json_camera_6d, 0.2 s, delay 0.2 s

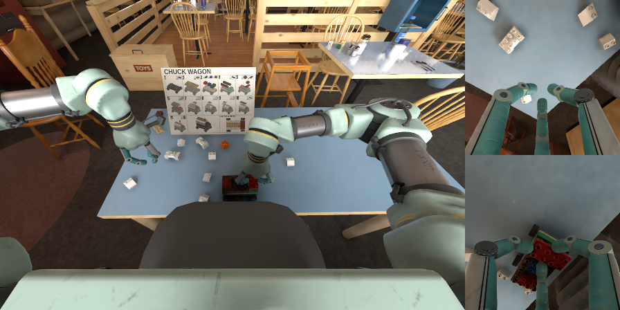R 73 83 566, 0 56 83, 3 83 -56, 34, tips 0 -24 132, 22 12 133, -22 12 132. L -284 11 527, 1 63 78, 94 26 -22, 21, tips 0 18 146, 16 -9 146, -16 -10 147. Base. Head 0 52. Camera 1284, 0 -62 -79
{"right": {"position": [0.073, 0.083, 0.566], "rotation": [1.000, -0.026, 0.014, 0.029, 0.831, -0.556], "gripper": 0.034, "thumb": [0.000, -0.024, 0.132], "index": [0.022, 0.012, 0.133], "middle": [-0.022, 0.012, 0.132]}, "left": {"position": [-0.284, 0.011, 0.527], "rotation": [0.343, -0.734, 0.586, 0.939, 0.260, -0.224], "gripper": 0.021, "thumb": [0.000, 0.018, 0.146], "index": [0.016, -0.009, 0.146], "middle": [-0.016, -0.010, 0.147]}, "base": [0.000, 0.000, 0.000], "head": [-0.001, 0.901]}

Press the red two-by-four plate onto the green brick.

{"right": {"position": [0.073, 0.085, 0.568], "rotation": [0.999, -0.029, 0.031, 0.041, 0.825, -0.564], "gripper": 0.019, "thumb": [0.000, -0.022, 0.131], "index": [0.017, 0.010, 0.130], "middle": [-0.017, 0.010, 0.130]}, "left": {"position": [-0.283, 0.011, 0.527], "rotation": [0.343, -0.734, 0.586, 0.939, 0.260, -0.224], "gripper": 0.021, "thumb": [0.000, 0.018, 0.146], "index": [0.016, -0.009, 0.146], "middle": [-0.016, -0.010, 0.147]}, "base": [0.000, 0.000, 0.000], "head": [0.002, 0.900]}
